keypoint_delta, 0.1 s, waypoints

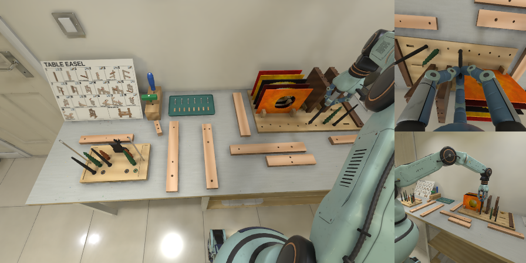R 565 539 500, 0 100 0, -92 0 38, 1, tips 0 -8 146, 8 4 146, -8 4 146. Base. Camera 742, 0 84 55, 100 0 0

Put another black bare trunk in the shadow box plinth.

R416481409503500498495500502t500514492i481489486m518490487 B500500500
